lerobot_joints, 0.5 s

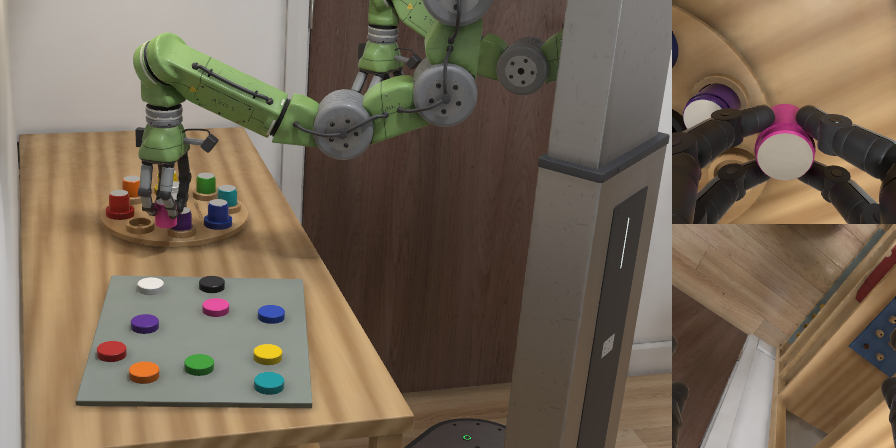R joints -17 -36 89 65 105 165 32, 410 -97 140, 0 0 -100, 0 100 0, 126, tips 18 -74 147, 18 74 147, -18 74 147, -18 -74 147. L joints 34 1 53 59 118 149 18, 458 453 83, -1 0 -100, -40 92 0, 12, tips 19 14 145, 18 -14 145, -18 -13 145, -18 14 145. Torso joints 682. Base. Camera -798 1706 802, 54 -75 -39, -80 -60 5
{"right_j1.pos": -16.9, "right_j2.pos": -35.9, "right_j3.pos": 88.8, "right_j4.pos": 65.5, "right_j5.pos": 104.7, "right_j6.pos": 165.0, "right_j7.pos": 31.7, "right_grip.pos": 100, "right_thumb_x.pos": 18.4, "right_thumb_y.pos": -73.8, "right_thumb_z.pos": 146.7, "right_index_x.pos": 18.4, "right_index_y.pos": 73.6, "right_index_z.pos": 146.7, "right_middle_x.pos": -18.4, "right_middle_y.pos": 73.6, "right_middle_z.pos": 146.7, "right_ring_x.pos": -18.4, "right_ring_y.pos": -73.6, "right_ring_z.pos": 146.7, "left_j1.pos": 33.9, "left_j2.pos": 1.5, "left_j3.pos": 52.6, "left_j4.pos": 58.9, "left_j5.pos": 118.5, "left_j6.pos": 149.5, "left_j7.pos": 18.0, "left_grip.pos": 9, "left_thumb_x.pos": 19.0, "left_thumb_y.pos": 14.3, "left_thumb_z.pos": 144.9, "left_index_x.pos": 18.4, "left_index_y.pos": -13.6, "left_index_z.pos": 145.3, "left_middle_x.pos": -18.4, "left_middle_y.pos": -13.3, "left_middle_z.pos": 144.6, "left_ring_x.pos": -18.4, "left_ring_y.pos": 14.4, "left_ring_z.pos": 144.9, "t1.pos": 681.6, "forward.pos": 0.0, "left.pos": 0.0, "turn_left.pos": 0.0}

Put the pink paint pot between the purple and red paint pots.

{"right_j1.pos": -17.0, "right_j2.pos": -36.2, "right_j3.pos": 89.0, "right_j4.pos": 65.6, "right_j5.pos": 104.7, "right_j6.pos": 165.1, "right_j7.pos": 31.6, "right_grip.pos": 100, "right_thumb_x.pos": 18.4, "right_thumb_y.pos": -73.8, "right_thumb_z.pos": 146.7, "right_index_x.pos": 18.4, "right_index_y.pos": 73.6, "right_index_z.pos": 146.7, "right_middle_x.pos": -18.4, "right_middle_y.pos": 73.6, "right_middle_z.pos": 146.7, "right_ring_x.pos": -18.4, "right_ring_y.pos": -73.6, "right_ring_z.pos": 146.7, "left_j1.pos": 27.4, "left_j2.pos": 19.9, "left_j3.pos": 35.0, "left_j4.pos": 53.9, "left_j5.pos": 126.6, "left_j6.pos": 139.4, "left_j7.pos": 35.0, "left_grip.pos": 0, "left_thumb_x.pos": 18.0, "left_thumb_y.pos": -4.6, "left_thumb_z.pos": 135.8, "left_index_x.pos": 18.4, "left_index_y.pos": 15.4, "left_index_z.pos": 129.5, "left_middle_x.pos": -18.4, "left_middle_y.pos": 14.8, "left_middle_z.pos": 129.5, "left_ring_x.pos": -18.4, "left_ring_y.pos": -15.4, "left_ring_z.pos": 129.3, "t1.pos": 681.6, "forward.pos": 0.0, "left.pos": 0.1, "turn_left.pos": 0.0}
